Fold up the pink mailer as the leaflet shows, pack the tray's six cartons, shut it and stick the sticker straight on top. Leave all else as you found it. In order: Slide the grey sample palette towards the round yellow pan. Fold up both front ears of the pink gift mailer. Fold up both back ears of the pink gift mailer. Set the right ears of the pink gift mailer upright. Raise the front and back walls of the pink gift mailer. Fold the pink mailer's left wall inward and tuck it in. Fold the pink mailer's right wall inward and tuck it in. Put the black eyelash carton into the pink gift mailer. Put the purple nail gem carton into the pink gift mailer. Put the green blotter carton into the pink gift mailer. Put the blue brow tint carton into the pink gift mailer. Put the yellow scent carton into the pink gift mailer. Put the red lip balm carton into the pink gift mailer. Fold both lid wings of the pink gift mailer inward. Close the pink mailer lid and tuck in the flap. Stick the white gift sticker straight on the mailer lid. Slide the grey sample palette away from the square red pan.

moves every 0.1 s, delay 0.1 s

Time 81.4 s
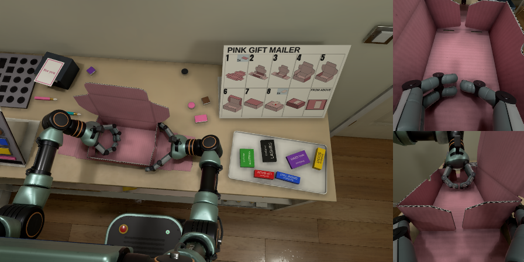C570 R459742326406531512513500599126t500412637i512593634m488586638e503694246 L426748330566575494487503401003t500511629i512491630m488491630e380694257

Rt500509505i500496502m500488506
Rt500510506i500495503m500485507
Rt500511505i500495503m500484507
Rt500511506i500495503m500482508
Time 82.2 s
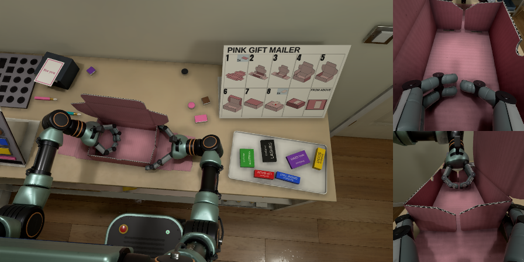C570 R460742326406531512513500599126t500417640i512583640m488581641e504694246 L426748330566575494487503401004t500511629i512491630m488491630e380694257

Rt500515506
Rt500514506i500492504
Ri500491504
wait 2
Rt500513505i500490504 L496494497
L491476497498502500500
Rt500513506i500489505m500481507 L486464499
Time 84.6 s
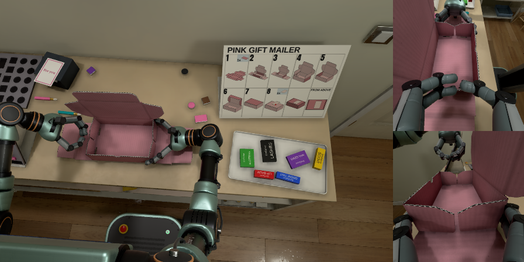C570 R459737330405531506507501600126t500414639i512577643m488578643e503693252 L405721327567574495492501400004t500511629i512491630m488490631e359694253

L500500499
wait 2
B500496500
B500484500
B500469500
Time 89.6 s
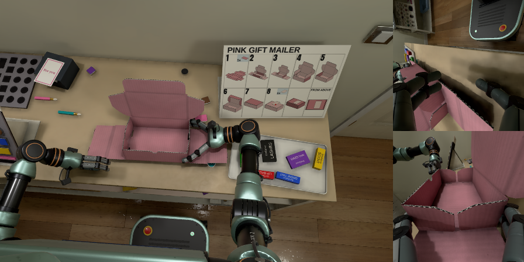C570 R492738331405530499506525597126t500414638i512577643m488578643e536689260 L416741306570571496429571506060t500539637i512462638m488463638e368688231

L501499525
L502500525
L503500524
L502499518
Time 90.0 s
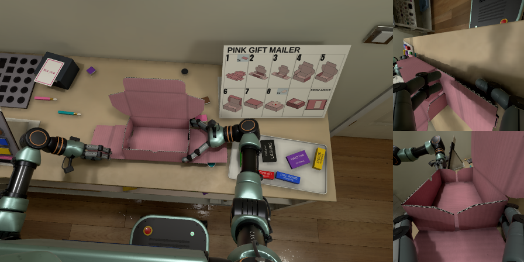C570 R492738331405530498506525597126t500414638i512577643m488578643e536689259 L416742317570571495429571506060t500539637i512462638m488463638e372690240

L501499508
hold
hold
R500501498499500500500 L499499500t500499499i500501499m500500499
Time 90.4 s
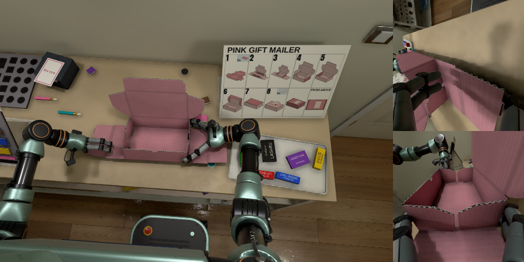C570 R492738331405530498506525597126t500414639i512577643m488578643e536689259 L417742322570571495429570506060t500539637i512462638m488463638e375690245

R500503497503500500500 L493499501499500498500t500493494i500509492m500509492
R500506495507500500500 L487498502499500495500t500488492i500512492m500512492
R500507493509500499500 L484498502500500494500i500511494m500511494
R500507494509500499500 L485498504500501494500t500496498i500509498m500508498
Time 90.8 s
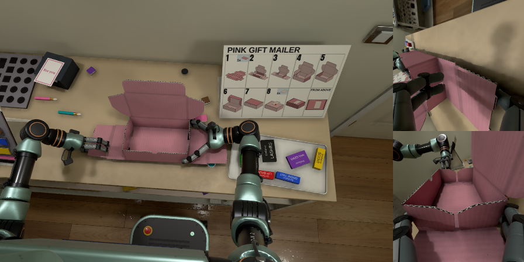C570 R492739330405530500506519598126t500414639i512577643m488578643e536690258 L414742322573568495432573505046t500533633i512470633m488470633e373689246

R500506495507500499500m500490504 L492498507500501494500t500509506i500512500m500512500
R500505495505500499500 L497499511500500494500t500509506i500509500m500509500
R500504496504499500500 L500499513499500494500t500502502i500500499m500500499
R500504496503499500500 L501500513499500494500t500493497i500500497m500500497
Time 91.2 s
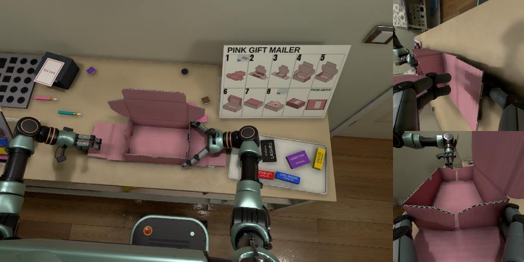C570 R492741329405531505508507599126t500414639i512578643m488578643e536692253 L410741325579561494439579505035t500533634i512482631m488482631e371687251

R500504497503499500500 L502501513500500494500t500487495i500503496m500503496
R500504496504499499500 L502501513500500494500t500488496i500506497m500506497
L502499508500500496500t500490495i500513497m500513497
L501498502t500489492i500511498m500511498
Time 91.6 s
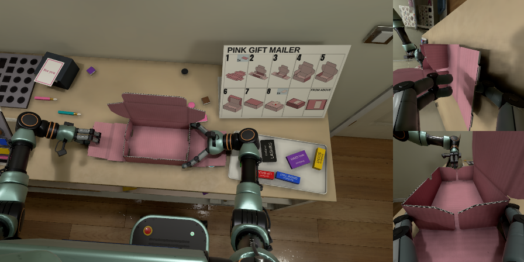C570 R492742328405531507507501600126t500414639i512578642m488578643e536692252 L410741331584554493446584504022t500523631i512484627m488484627e373687259

Lt500491493i500510498m500510498
Lt500491495i500507499m500507499
Lt500494499i500506500m500506500
Ri500484506m500490504 Lt500500505i500491505m500491505
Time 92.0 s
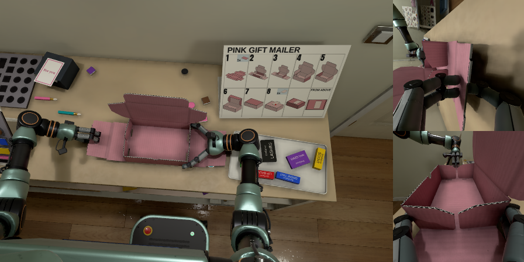C570 R492742328405531507507500600126t500414639i512578642m488579643e536692252 L411741332584553493447585504002t500514625i512495626m488495626e374686260

Lt500501505i500489505m500489505
Li500495504m500496504
Lt500497499i500504500m500504500
Lt500493496i500510497m500510497
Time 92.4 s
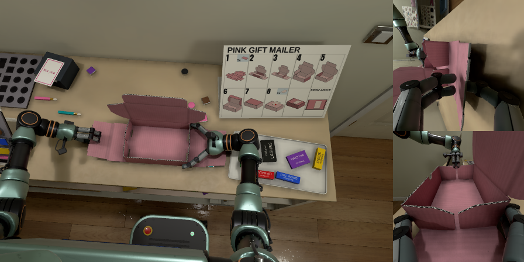C570 R492742328405531506507500600126t500414639i512578642m488579643e536692252 L410741332584553494447585504010t500515630i512488631m488488631e374686260

Lt500492495i500509496m500509496
hold
Lt500493497i500505498m500505498
L501498499
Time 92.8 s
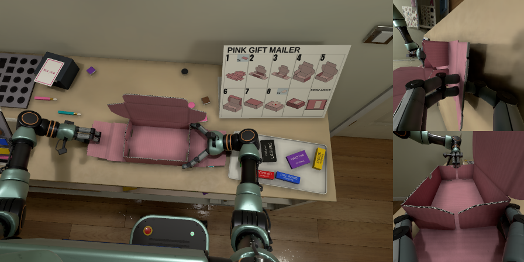C570 R492742328405531506507500600126t500414639i512578642m488579643e536692252 L411741332584553493447585504000t500512628i512495629m488495629e374686260

L505491499500500503500i500506497m500506497
L511482499501500506500t500493496
L515477499501500507500i500506497m500506497
L518477498500500507500
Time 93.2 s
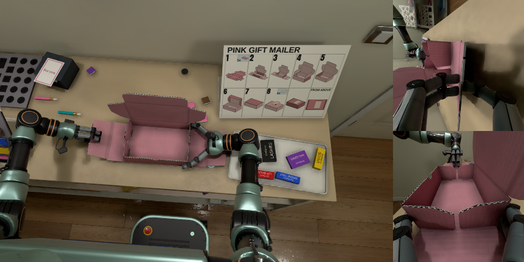C570 R492742328405531506507500600126t500414639i512579642m488579643e536692252 L412738332582557494443582505000t500511628i512495630m488495630e373687258

L519480498500500509500
Rt500515507i500481507m500490504 L519483498501500512500
Rt500521509i500477508m500484506 L518486499501500514500
L517488499501500514500
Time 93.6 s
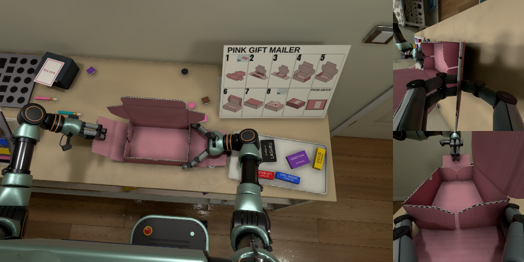C570 R492742328405531506507500600126t500414639i512578643m488579643e536692252 L419730331573568495432573505000t500511628i512495630m488495630e376689255

L511491499501500510500
hold
hold
hold
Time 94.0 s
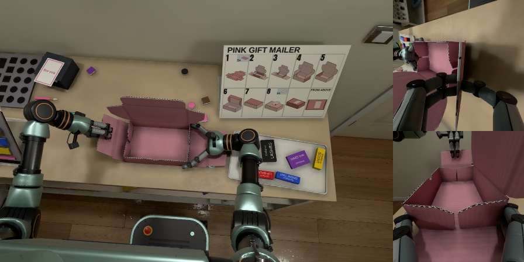C570 R492742328405531507507500600126t500414639i512577643m488578643e536692252 L423726331562578496422562506000t500511628i512495630m488495630e381691255

L501499500
hold
R500499499500500500500
hold
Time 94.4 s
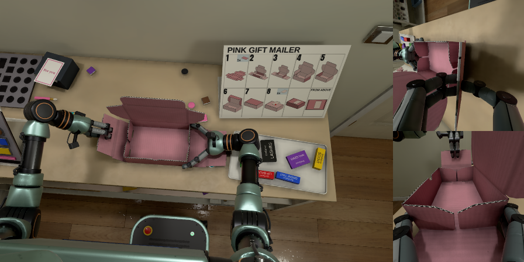C570 R492742328405531507507500600126t500414639i512577643m488578644e536692252 L423726331562578495422563506000t500511628i512495630m488495630e382691255

hold
hold
R500499499
hold
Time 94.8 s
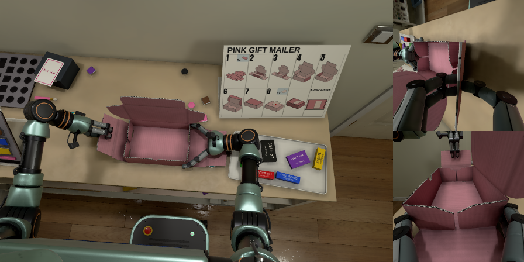C570 R492742328405531507507500600126t500414639i512577644m488578644e536692251 L423726331562578495422563506000t500511628i512495630m488495630e382691255

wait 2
Rt500516508i500482506m500489505 L502498500500500501500
Rt500506503i500493503m500496502 L503497500500500503500
Rt500500499i500501500m500500499 L504497501500500504500
Rt500499499m500501499 L504497501500500503500
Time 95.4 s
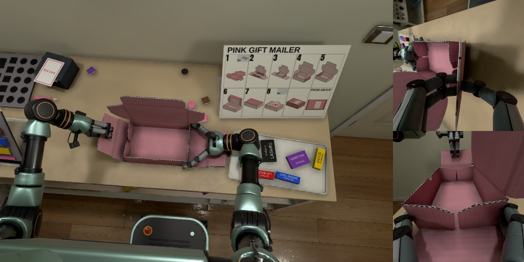C570 R492742328405531507507501600126t500413638i512577644m488578644e536692251 L423726331561579495421561506000t500511628i512495630m488495630e383691255

Rt500503502i500503499m500501500
Rt500510506i500496502m500496503
Rt500518509i500488505m500488505
Rt500525510i500480507m500480507
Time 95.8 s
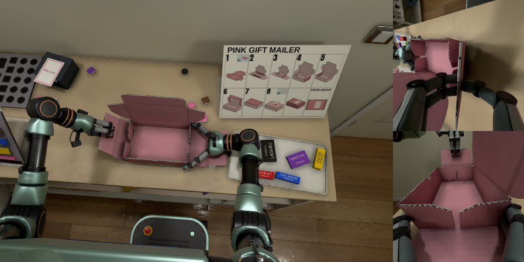C570 R492742328405531507507501600126t500412637i512583641m488582642e536692251 L424726332559581495419559506000t500511628i512495630m488495630e385691256

Rt500519508i500483506m500482506
Rt500512506i500489505m500489505
Rt500504502i500498501m500497501 L502499499500500501500
Rt500499499i500502499m500501499 L503498500
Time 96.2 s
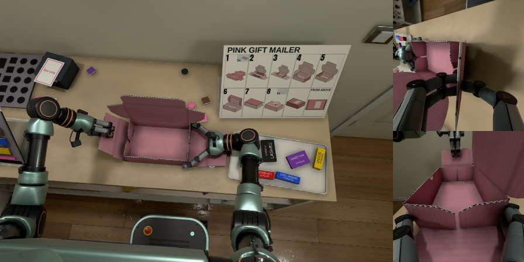C570 R492742328405531507507500600126t500415639i512579643m488579643e536692251 L424726332559581495419559506000t500511628i512495630m488495630e385691256

Rm500501499 L503498500501500501500
L504498499501500501500
Rm500499501 L508497499500500503500
Rt500504503i500499501m500499501 L512495499500500504500
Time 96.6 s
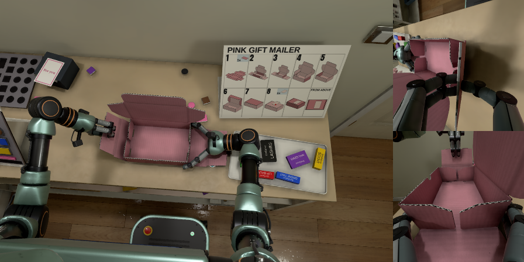C570 R492742328405531507507500600126t500412637i512584640m488582641e536692251 L425725332557582496418557507000t500511628i512495630m488495630e386692256

Rt500509505i500495503m500494503 L515494499500500505500
Rt500514507i500490504m500490504 L516495498500500504500
Ri500489505 L516496498501500503500
Rt500509505i500491504 L514497499501500502500
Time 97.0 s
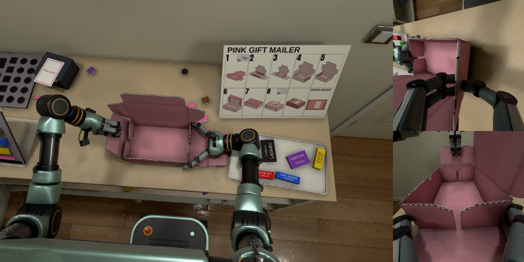C570 R492742328405531507507500600126t500414638i512583641m488582642e536692251 L431724332551586495415552506000t500511629i512495631m488495631e395693257

Rt500506503i500494503 L509498499t500493497m500507495
Ri500495503m500493503
Rt500505503m500495503 L501499499500500500500
Rt500504502i500497502m500496502
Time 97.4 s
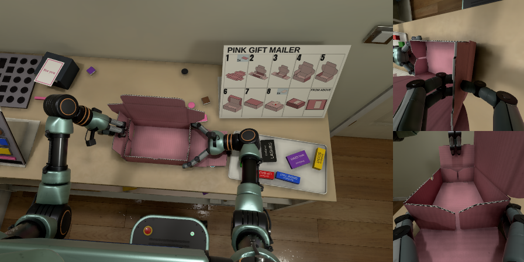C570 R492742328405531507507500600126t500415639i512581642m488580642e536692252 L434723332549587496413550507000t500512629i512495631m488494631e400694257

Rt500503501i500498501m500497501
Rt500501501i500499501m500498501
Rt500500501i500499500m500499500
Rt500502501i500497501m500497501
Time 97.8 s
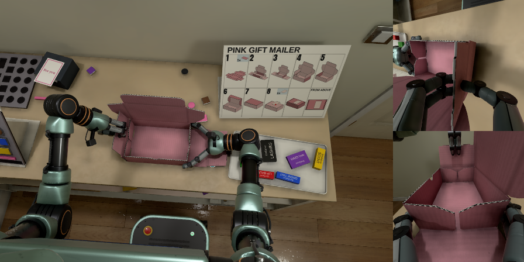C570 R492742328405531507507500600126t500414639i512583641m488581642e536692251 L434723332549587496413549507000t500512629i512495631m488494631e400694257

Ri500498501m500498501
Rt500503502m500499501
Li500508495m500508494
Rt500506503i500494503m500495503
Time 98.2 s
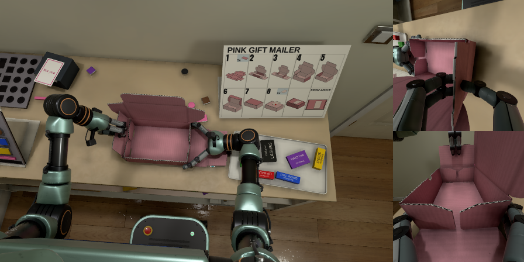C570 R492742328405531507507500600126t500412637i512584640m488583641e536692251 L434723332549587496413549507000t500512629i512495631m488495631e400694257

Rt500509504i500493503m500493503
hold
Rt500514507i500488505m500487505
Rt500521509i500482507m500481507 L500499499
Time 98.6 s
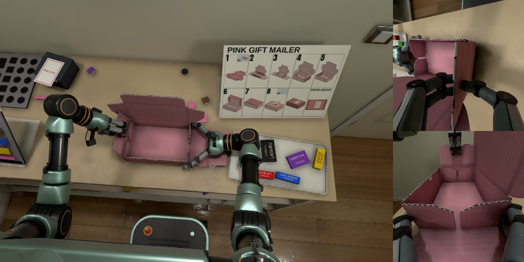C570 R492742328405531507507500600126t500414638i512582641m488582642e536692251 L434723332549587496413549507000t500512629i512495631m488495631e400694257

R497500498 L498499500
R494501498 L496499500
R492501498500499500500 L495499500
R493501498 L496499500
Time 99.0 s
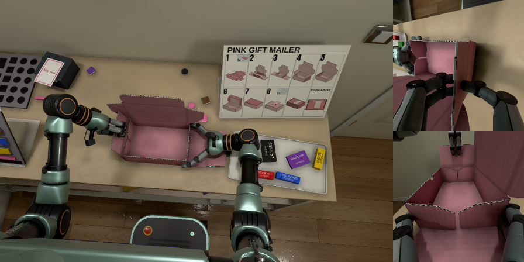C570 R491742328405531507507500600126t500416640i512580642m488579643e536692251 L433723332549587496413549507000t500512629i512495631m488495631e399694258

R495501498m500482506 L498499500
hold
hold
L504494501500501492500t500495498i500506496m500506496
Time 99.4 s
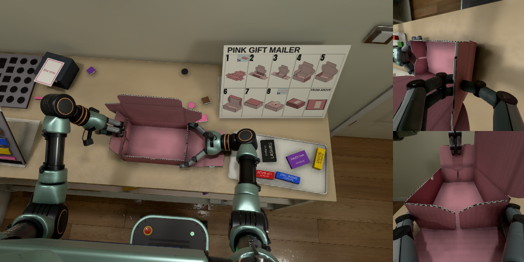C570 R490742328405531507507500600126t500416640i512580642m488579643e535692251 L432723332549587496413549507000t500512629i512495631m488495631e398693258

L507490503499502486500t500498500i500502499m500502499
R498501498 L508490503498501483500t500501500i500499500m500499500
L509492501499501482500t500502500i500499499m500498499
L509494500499500482500t500503500i500498498m500498498
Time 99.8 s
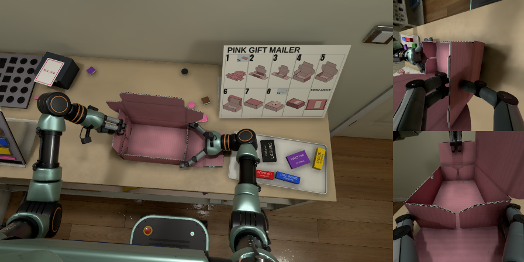C570 R490742328405531507508500600126t500417640i512580642m488580643e535692251 L435720333562578493422562507004t500513629i512492633m488492633e393692259

L509496499499500482500t500504501i500498498m500498498
L509499499499500482500t500513504i500489498m500487498
L509501499499500482500t500516503i500487496m500484496
L511502499499499482500t500517504i500485495m500485495
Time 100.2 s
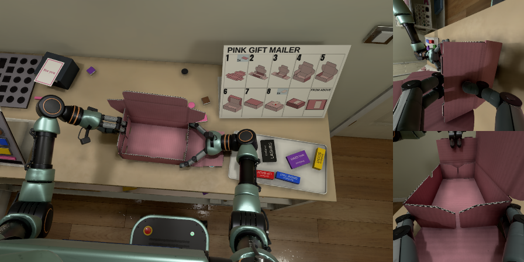C570 R490742328405531508508500600126t500417640i512580642m488580643e535693251 L438719333580560492440580506013t500516625i512487633m488486633e388692258

Rt500517507i500483507m500481507 L513505499499499484500t500514505i500488496m500490496
L506508499499500493500t500509503i500496499m500499500
R499501498499499500500 L498511499500501503500t500507504i500502502m500503502
L494513499501500508500t500505504
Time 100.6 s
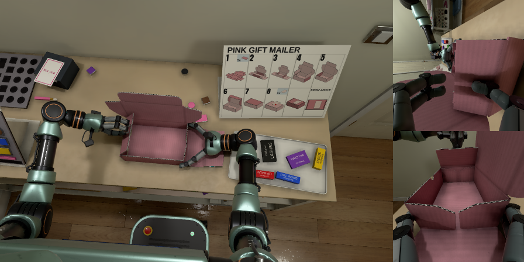C570 R490742328405531507508500600126t500416640i512580642m488580643e535692251 L442720333590543492457590505042t500531628i512472629m488472628e388692258

L493514499501500509500m500503501
L492515499500500508500t500503503
L492515499500500506500t500500502i500501500
L491516499500500505500t500497500
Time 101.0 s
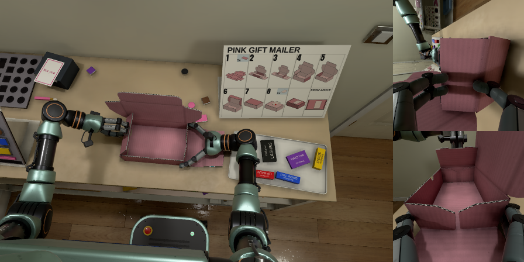C570 R490742328405531507508500600126t500416640i512580642m488579643e535692251 L439725333584553492447584506040t500533630i512475630m488476630e388692258

L492514499500500506500
L496511499501500511500
L501508498502501515500t500497499
L504507498501501518500t500495498i500502500m500501500
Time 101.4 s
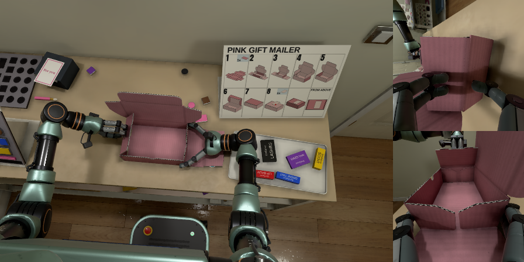C570 R490742328405531507508500600126t500416640i512580642m488579643e535693251 L435731333578562493439579506037t500530630i512476630m488476630e389692258

L504506498501500519500t500491497i500505499m500505499
L503507498501500519500t500488495i500509497m500509497
L503508498501500519500i500508498m500508498
L502508499501500519500t500503502i500496503m500497503
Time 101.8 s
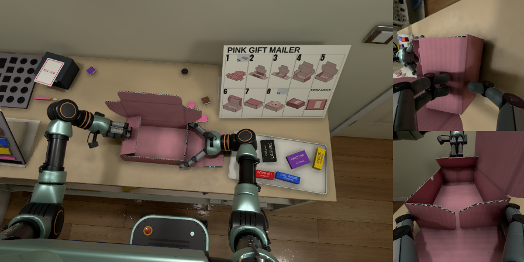C570 R490742328405531507508500600126t500416640i512580642m488579643e534692251 L436733333560580494421560509025t500522627i512480628m488480628e397693257

Rt500517507i500483506m500480507 L501509499501500518500i500493505m500493505
L501512498501500514500t500507504i500492505m500492505
L502515498501499510500i500492505m500492505
L501514497500500506500i500493505m500493505
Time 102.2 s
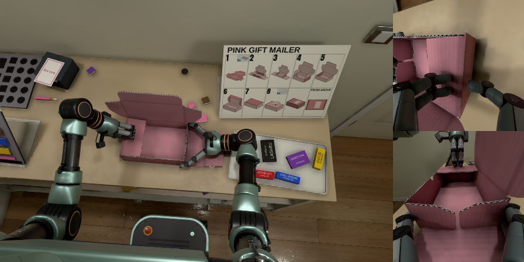C570 R490742328405531507508500600126t500416640i512580642m488580643e534692252 L436736333540591496409541510028t500524629i512479628m488479628e408694257

hold
hold
Lt500499500i500501501m500501501
L498502499i500503500m500502500
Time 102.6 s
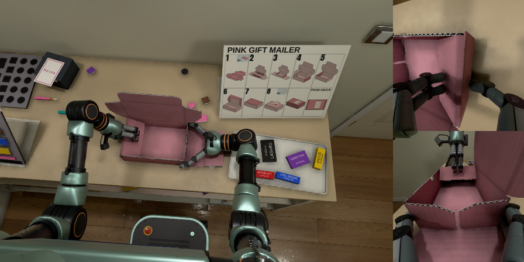C570 R490742328405531507508500600126t500416640i512579642m488579643e534693251 L437739333536593496407536510037t500525630i512471633m488472633e411694256

L499507499500499504500i500504499m500504499
L500512499500499506500i500504499m500504499
L500514498500500507500i500505499m500505499
L499515498501500506500i500505499m500505499
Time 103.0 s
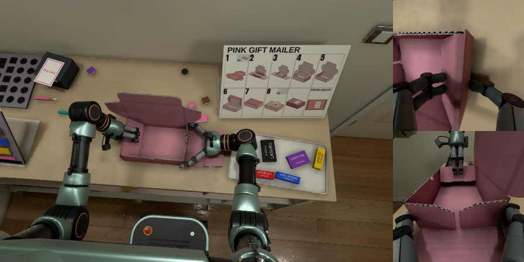C570 R490742328405531507508500600126t500416640i512579642m488579643e534693251 L437741333533594496406533510034t500524630i512473632m488473632e413694256

L498515498501500506500i500504499m500504499
L498514498500500506500i500503499m500503499
L498509499i500503499
Li500502499m500502499
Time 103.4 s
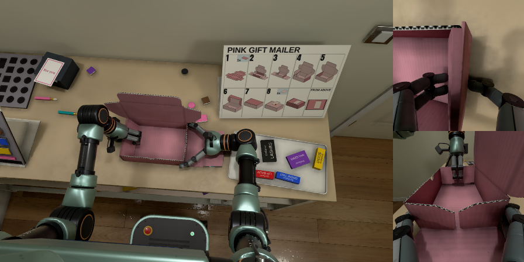C570 R489742328405531507508500600126t500415640i512579642m488579643e534693251 L437747332525597497404525510031t500524630i512477631m488477631e416694255

L499501499
hold
Rt500517507i500484506m500480507
Lt500496500
L499500500t500495500i500500501m500500501
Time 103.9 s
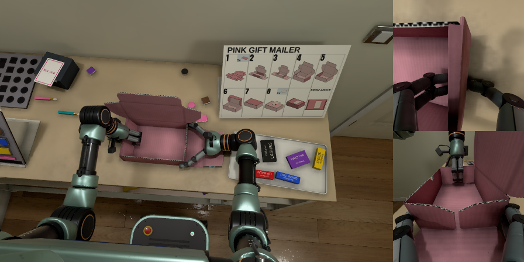C570 R489742328405531507508500600126t500415639i512579643m488579643e534693251 L437748332524597497403524510030t500524630i512478630m488477630e417694255

L498500500
Lt500501499
Lt500498498i500505498m500505498
L498500500t500493495i500509496m500509496
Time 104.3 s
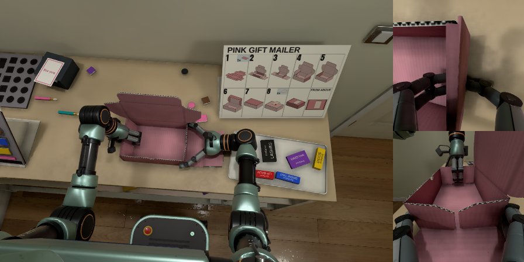C570 R489742328405531507508500600126t500415639i512579643m488579643e534693251 L436748333524597497403524510027t500520630i512477631m488477631e416694255

L498500500500500499500t500488494i500512495m500512495
L498498500500500494500t500490495i500509496m500509496
L500496500500500489500t500490496i500507497m500507497
L501495500499500486500i500506499m500505499
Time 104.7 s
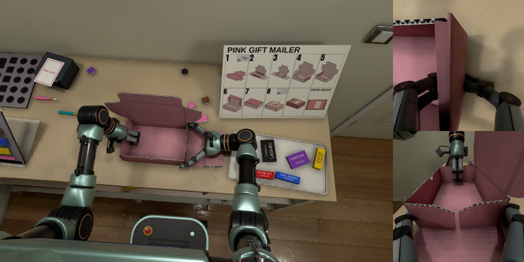C570 R490742328405531507508500600126t500415639i512579643m488579643e534693251 L435748333527596496404527510013t500515626i512485628m488485628e414694255

L501495500499500486500t500492498m500505499
L502496500500500491500t500491498i500506499m500506499
L502497499500500496500t500490497i500508497m500507497
Lt500490496i500509496m500509496
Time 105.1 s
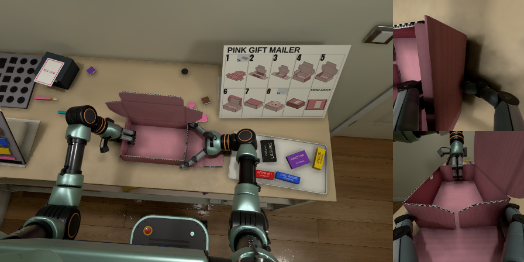C570 R490742328405531507508500600126t500415639i512579643m488579643e535692251 L435747333542591495410542509009t500513627i512486629m488487629e406694256

hold
L503498500i500509495
hold
R499501498
R501501497 L505498500 B500502500
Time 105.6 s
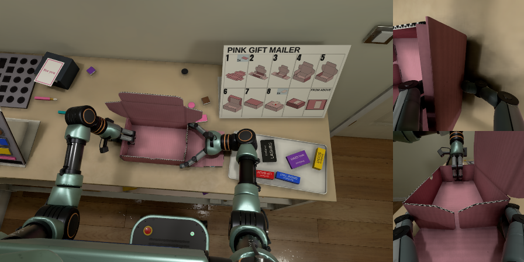C570 R490742328405531507508500600126t500415639i512579643m488579643e535692251 L435747333542590495410543509009t500513627i512487630m488487630e406694256

R504501497 L508498500 B500505500
R507501497 L511498499 B500508500
R509501497 L513498499 B500511500
R510501497 L515498499 B500513500
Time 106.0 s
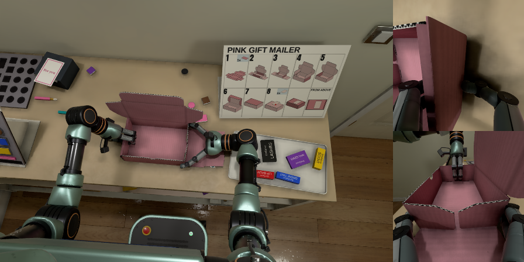C570 R490742328405531507508500600126t500415639i512579643m488579643e534692251 L436747332542590495410543509009t500513627i512487630m488487630e406694256

R511501497 L516497499 B500514500
R511501497 L515497499 B500513500
R510501497 L514498499 B500512500
R509501497 L513498499 B500511500
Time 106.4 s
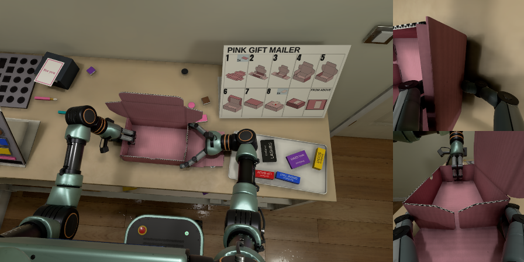C570 R490742328405531507508500600126t500415639i512579643m488579643e532692252 L435747332542590495410543509009t500513627i512487630m488487630e405694256

R506501497 L510497499 B500508500
L507497500 B500504500
R500501498
hold
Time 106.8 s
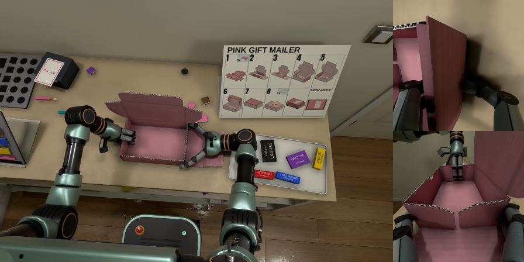C570 R490742328405531507508500600126t500415639i512579643m488579643e530691252 L435747333542590495410543509009t500513627i512487630m488487630e404694256

R499501498
hold
L502498500
hold
hold
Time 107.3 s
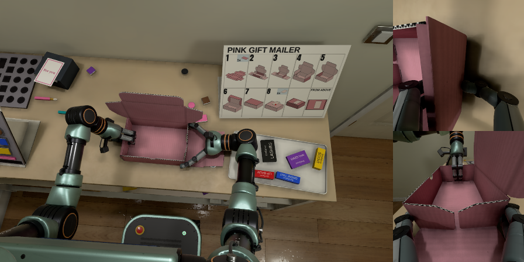C570 R490742328405531507508500600126t500415639i512579643m488579643e530691253 L435747333542590495410543509009t500513627i512487630m488487630e404694256

Rt500509504i500492503m500489504 L502497500501500501500t500492497m500508496
Rt500501500i500499500m500499500 L502497499501500503500t500494499i500506496m500506497
Rt500499499i500501499m500501499 L502498499501500503500t500496499i500505496m500504497
R501499497t500498498i500503498m500503498 L502498499501500503500t500497500i500503497m500503498
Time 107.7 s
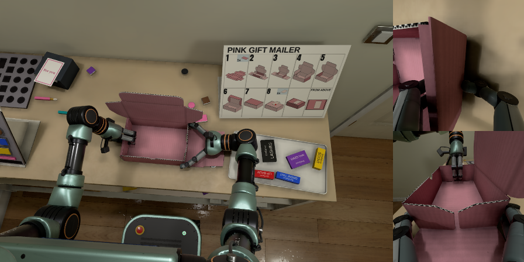C570 R490742328405531507508500600126t500414638i512580642m488580643e530691253 L435747332539592496409539509009t500513628i512487630m488487630e406694255

R516489495t500497498i500503498m500503498 L502498500501500502500t500498500i500503498m500502498
R531476494t500494495i500507495m500509494 Lt500499500i500502498m500501498
R534464496t500485488i500519489m500519488
R526456497t500487489i500517490m500518489 Li500501499m500501499
